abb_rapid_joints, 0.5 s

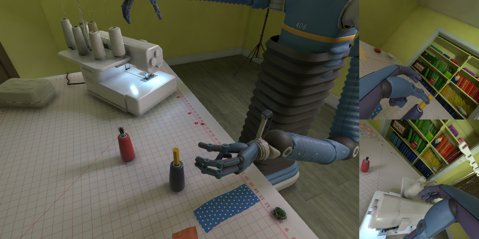R joints 92 41 -72 97 -116 87 -128, 810 -188 383, 0 0 -100, 100 0 0, 116, tips 15 -27 139, 23 111 142, 6 111 142, -11 112 137. L joints 12 21 5 105 15 -23 91, 821 404 180, 82 -57 3, -56 -82 -13, 54, tips 13 -29 144, 23 -99 142, 6 -99 142, -9 -28 61. Torso joints 477. Camera 1022 726 581, -29 -72 -63, -93 38 0
T_ROB_R: MoveAbsJ [92.1,40.9,-72.3,96.7,-116.4,86.7,-127.6], vmax, fine, tool0;
T_ROB_R: g_MoveTo 116.2;
T_ROB_R: Set_thumb [15.0,-27.0,138.7];
T_ROB_R: Set_index [23.0,110.7,142.2];
T_ROB_R: Set_middle [6.1,111.0,142.1];
T_ROB_R: Set_ring [-10.6,111.5,137.5];
T_ROB_L: MoveAbsJ [12.5,20.9,5.3,105.1,15.1,-22.6,91.0], vmax, fine, tool0;
T_ROB_L: g_MoveTo 54.2;
T_ROB_L: Set_thumb [13.1,-29.4,143.9];
T_ROB_L: Set_index [22.8,-98.5,142.4];
T_ROB_L: Set_middle [6.4,-98.8,141.7];
T_ROB_L: Set_ring [-8.8,-28.4,61.1];
Set_torso [477.3];

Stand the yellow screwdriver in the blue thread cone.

T_ROB_L: MoveAbsJ [12.4,21.3,5.5,105.7,15.5,-23.1,91.1], vmax, fine, tool0;
T_ROB_L: g_MoveTo 69.4;
T_ROB_L: Set_thumb [14.9,2.3,142.6];
T_ROB_L: Set_index [24.0,-85.2,142.5];
T_ROB_L: Set_middle [6.3,-84.6,142.4];
T_ROB_L: Set_ring [-8.8,-31.4,70.1];
